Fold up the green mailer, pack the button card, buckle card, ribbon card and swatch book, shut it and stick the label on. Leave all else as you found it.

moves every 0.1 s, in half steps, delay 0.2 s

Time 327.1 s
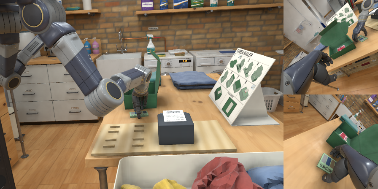C516 R489603529500600502488498599074t515502624i521591625m504592625r487592622l472594607e467554430 L417554585520598503403520486036t515479624i522428625m504428625r488427622l472425610e332559550

Rt500507500i500494500m500494500r500495500l500495502
Rt500513500i500488500m500488500r500489500l500489502
Rt500513500i500488500m500488500r500489500l500488501
Rt500512500i500489500m500488500r500488500l500489500
Rt500509500i500495500m500495500r500495500l500497499
Rt500501500i500499500m500501500r500495500l500496500
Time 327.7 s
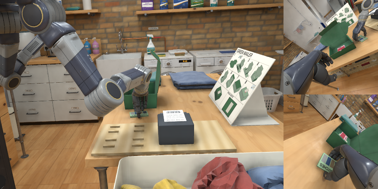C516 R489603529500600502488498599053t515512624i521580625m504580625r487581622l473581609e467554430 L417554585520598504403521486036t515479624i522428625m504428625r488427622l472425610e332559550

Rt501509499i500497499m500500499
Rt501516498i500493499m500497499r500498499
Rt501519498i499492499m500496499r500498499
Rt501519498i499490499m500494499l500499500
Rl500498500
hold
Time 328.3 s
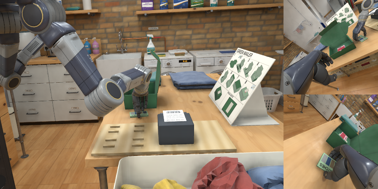C516 R489603529500600502488498599051t515513624i521578625m504579625r487577621l473576609e467554430 L417554585520598504403521486036t515479624i522428625m504428625r488427622l472425610e332559550

hold
R498486498
R500468500
R502444500
R500424498
R498416498
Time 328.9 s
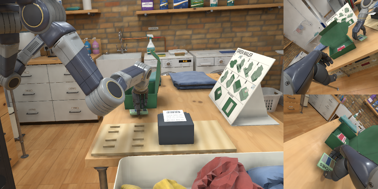C516 R489599529500600502488498599050t515513624i521578625m504578625r487576621l473574609e468554430 L417554585520598503403520486036t515479624i522428625m504428625r488427622l472425610e332559550

R498420498e535472501
R498450498t500518497i500489498m500494499
hold
hold
hold
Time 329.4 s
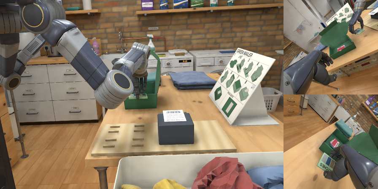C516 R489581529500600502488498599050t515513624i521578625m504578625r487576621l473574609e475548430 L417554585520598504403521486036t515479624i522428625m504428625r488427622l472425610e332559550

R500494543500504500500
R503488585500510500500
R502486602500512500500
R500488604500514500500
R498486602502514500500
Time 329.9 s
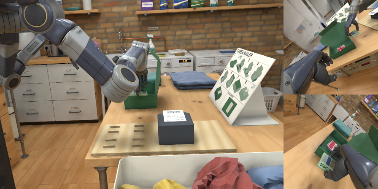C516 R490579541500600502492498600050t515513624i521578625m504578625r487575621l473574609e479546438 L417554585520598504403521486036t515479624i522428625m504428625r488427622l472425610e332559550

R497486600502512498500e516462591
R499486600502512498500e510458594
R501492598502512500500e498462592
R502522583502512500500
R502552563502510500500
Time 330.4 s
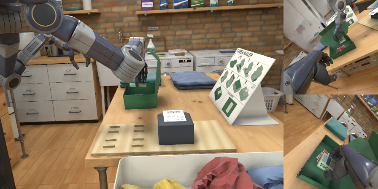C516 R489577570500600501504499600050t515513624i521578625m504578625r487575621l473574609e485536463 L416554585520598504403521486036t515479624i522428625m504428625r488427622l472425610e332559549

R500570533
R499574506
R501558496
R501534496502500498500
R500514498
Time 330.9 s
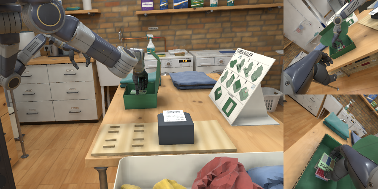C516 R490592581499600501509499600050t515513624i521578625m504579625r487575621l473574609e478536477 L416554585520598503403521486036t515479624i522428625m504428625r488427622l472425610e332559549

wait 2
Rt500514498i500492499m500495499r500500501
Rt500505500i500497500m500498500r500500501
R499500496t500499500i500501500m500501500r500501500l500501500
Rt500498500i500502500m500502500r500503500l500503500
Rt500497500i500503500m500504500r500504500l500504500
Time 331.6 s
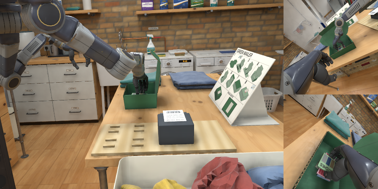C516 R490595581501600502509498600051t515513624i521578625m504579626r487575621l473574609e477537478 L416554585520598503403521486036t515479624i522428625m504428625r488427622l472425610e332559549

Rt500496500i500504500m500504500r500505500l500505500
Rt500495500i500507500m500507500r500511500l500513500
Ri500505500m500505500r500509500
hold
hold
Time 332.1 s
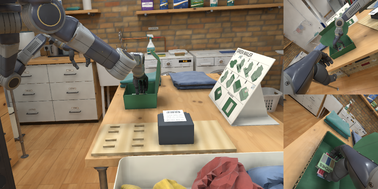C516 R490596581500600502509498600062t514508624i521584625m504585626r487582621l472584610e477537477 L416554585520598503403521486036t515479624i522428625m504428625r488427622l472425610e332559549

hold
Rt501500500
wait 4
R500454498
R499408496e527470493
R494394481e535470479
R490406459
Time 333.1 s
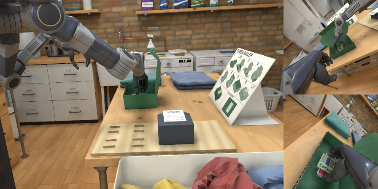C516 R490592581500600502509498600066t515506624i521587625m504587626r487588621l473588609e478536477 L416554585520598503403521486036t515479624i522428625m504428625r488427622l472425610e332559549

R484430432502500502500
R480452410504500501500
R478466398504500499500
R477468396504502499500e499528411
R477468396
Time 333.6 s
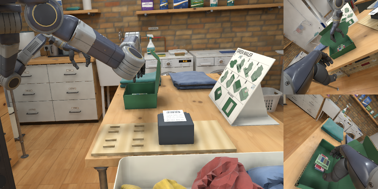C516 R487570568501600504510496599066t515506624i521587625m504587626r487588621l473588609e485536463 L416554585520598503403521486036t515479624i522428625m504428625r488427622l472425610e332559549

R477470396502500502500
R480472398502500502500
R484472399502500502500
R503474400504500501500e465516417
R525474401506500499500e463510418
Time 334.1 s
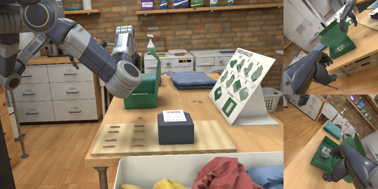C516 R481561540501600509511491599066t515506624i521587625m504587626r487588621l473588609e481544439 L417554585520598503403521486036t515479624i522428625m504428625r488427622l472425610e332559550

R545478406506500499500e463506426
R557482409506500501500
R562480412506500501500
R555478420506500499500
R533486449
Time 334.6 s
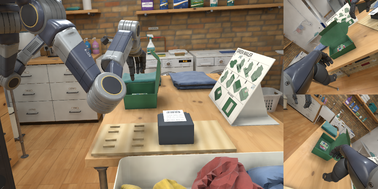C516 R490554514502599515511485598066t515506624i521587625m504587626r487588621l473588609e470548417 L417554585520598503403521486036t515479624i522428625m504428625r488427622l472425610e332559550

hold
hold
hold
hold
hold
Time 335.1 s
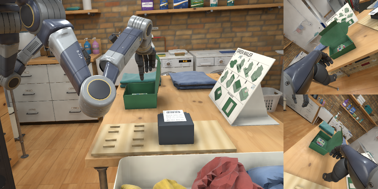C516 R498551503503598518511482598066t515506624i521587625m504587626r487588621l473588609e466548411 L417554585520598504403521486036t515479624i522428625m504428625r488427622l472425610e332559550

hold
hold
hold
B500502498
B501508493
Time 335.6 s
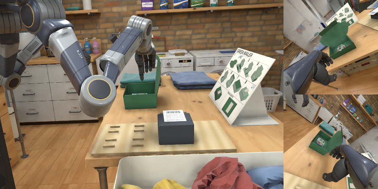C516 R498551503503598517511483598066t515506624i521587625m504587626r487588621l473588609e466548411 L417554585520598504403520486036t515479624i522428625m504428625r488427622l472425610e332559550

B503516486
B505524478
B506532471
B507539465
B508546459
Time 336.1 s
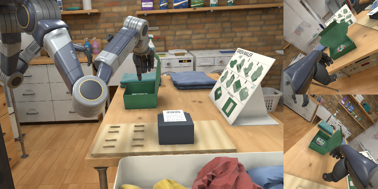C516 R495552503503598517517482597066t515506624i521587625m504587626r487588621l473588609e460548413 L419553590520598503402520492036t515479624i522428625m504428625r488427622l472425610e332559557

B510551453
B512556448
B513560445
B513562442
B513564441
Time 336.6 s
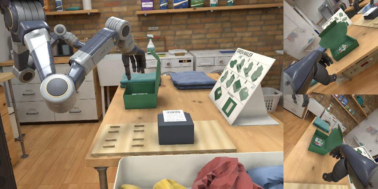C516 R486551507506598516534482593066t515506624i521587625m504587626r487588621l473588609e437548424 L426553606521598499403521509036t515479624i522428625m504428625r488427622l472425610e335559587

B514566440
B514566440
R498500500 B514564441
B513562443
B512559446
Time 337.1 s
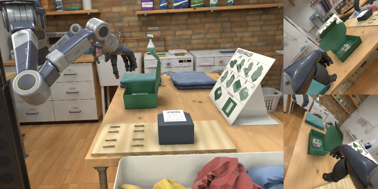C516 R475551515510598514554483582066t515506624i521587625m504587626r487588621l473588609e409548445 L440554625520598494407521531036t515479624i522428625m504428625r488427622l472425610e347559627

B511554450
B510549454
B509544460
B507537466
B505529473
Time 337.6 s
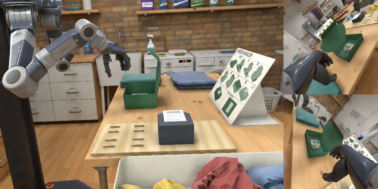C516 R468551523513598512569483570066t515506624i521587625m504587626r487588621l473588609e388548468 L455554638518598490415521549036t515479624i522428625m504428625r488427622l472425610e365559659

B504522480
B502514487
B501506494
hold
hold
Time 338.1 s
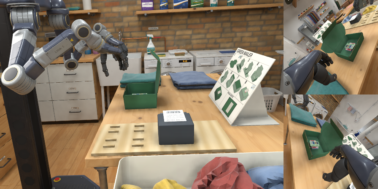C516 R466552527514599511575483564066t515506624i521587625m504587626r487588621l473588609e381548480 L462554642517598489419521555036t515479624i522428625m504428625r488427622l472425610e376559672

hold
hold
hold
R524504497509508506500t500508500i500492500m500492500r500492500l500495500 L530502498487492507500t500502500i499498500m500498500r500498500l500498500
R549508492521518512500t500512500i500488500m500488500r500488500l500491500 L564504492476486515500
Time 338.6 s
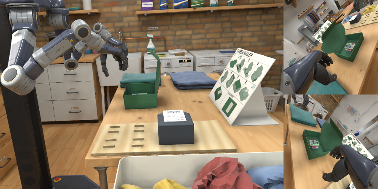C516 R466552526514598511575483564066t515506624i521587625m504587626r487588621l473588609e381548481 L462554642517598489419520555036t515479624i522428625m504428625r488427622l472425610e376559673

R560510492525520513500t500512500m500489500r500489500 L578506491473484518500i500498500
R558512495525520513500t500508499i500496499m501498499l499495498 L578508495473484516500
R554508495525520513500t499500500i500498500m500498500l499504499 L575508495473484516500
R552506496523520514500t500503500i500497500m500497500l499499500 L571508496473482516500e549480511
R554508495523522512500t501515497i500491499m500493499l500498500 L570510494472482514500e548480507
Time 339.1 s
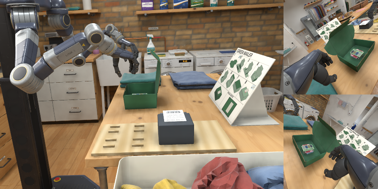C516 R480554526505596529586481548041t515519624i521575625m504577625r487575621l473578609e388547481 L480556639506595469410519540040t515480624i521426625m504426626r488425622l472424610e388555678

R554510493523522512500t500505500i500498500m500498500 L572510494472482514500
R554510493525520513500t500496501i500503501m500502500 L575510495473482516500
R556510495525520513500i500505501e535488503 L575510495473482516500
R556510495523520514500 L574510493473482516500
R554510495523520514500 L572510494473482516500
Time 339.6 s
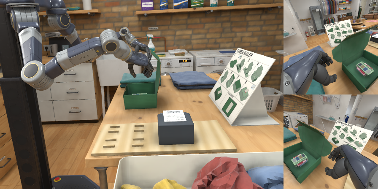C516 R495557525500587550596485526036t515522624i521573625m504574625r487575621l473577609e398545483 L501558637499584446403512521040t515480624i521425625m504426626r488425622l472423610e403549680

R554510495523522512500 L572510494473482516500
R555512497523522512500 L568510493474482513500
R554510495523520514500 L540506496483488507500
R548508495523518512500
R526504497513512506500
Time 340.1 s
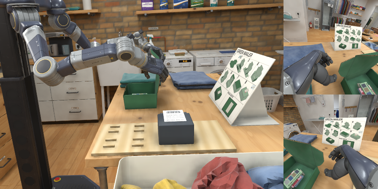C516 R512560525500573568600496504039t515520625i521574626m504575625r487575621l473577609e408542486 L520561635498567426400500504040t515480624i521425625m504426626r488425622l472423610e418543675

L496498501
R496498501500502500500 L496498499500500500500
hold
hold
R500498520t500503500i500496500m500496500r500496500l500496500 L498500482t500496500i500504500m500504500r500504500l500503500e504496499
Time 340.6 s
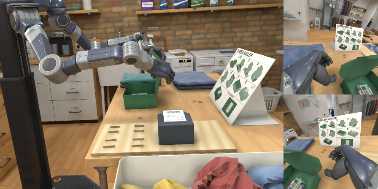C516 R517560524502567574600500497039t515520625i521574626m504575625r487575621l473577609e413541488 L521561635498567425400500503040t515480624i521425625m504426626r488425622l472423610e418543675

R502498542t500509498i500495499m500498499 L499500464t501492499m500503499l500504500e505498495
R502500551t500503500i500497500m500497500l500498500 L497498456t500497500m500503500l500502500
R500500549t500508499i500496500m500498500l500499500e507502507 L495498454t501492498i500505499m500503499l500501500
R499498547t501516496i500492498m500496499 L495500454t501482496i499510498m500506499
R498498543t500497500i500501500m500499500 L496500458t500503501i500499500m499500500
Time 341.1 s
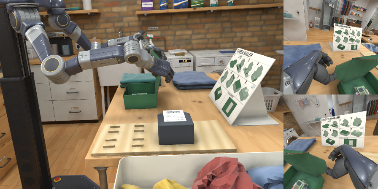C516 R518561533502567574600500497030t515525624i521570625m504571625r487571621l473574609e414541490 L521561627498567425400500503031t515475624i521429625m504429625r488429622l472427610e419543674

R497500527 L497498474t499509502m500498501
Lm500497501
hold
hold
hold
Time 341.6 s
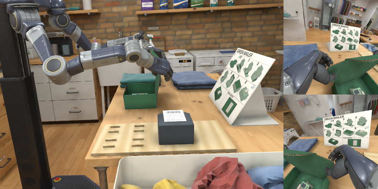C516 R518561540502567574600500497031t515524624i521570625m504570625r487571621l473573609e414542492 L521561620498567425400500503031t515476624i521430625m504430625r488429622l472427610e419545671

hold
Rt500504500i500495500m500496500r500495500l500495500 Lt500495500i500504500m500505500r500505500l500505500
hold
Ri500495500m500496500r500495500l500495500 Lt500495500i500504500m500505500r500505500l500505500
Rt500503500i500495500m500496500r500495500l500495500 Lt500496500i500504500m500505500r500505500l500506500
Rt500503500i500495500m500496500r500495500l500495500 Lt500496500i500504500m500505500r500505500l500506500
Rt500503500i500495500m500496500r500495500l500495500 Lt500496500i500504500m500505500r500505500l500506500
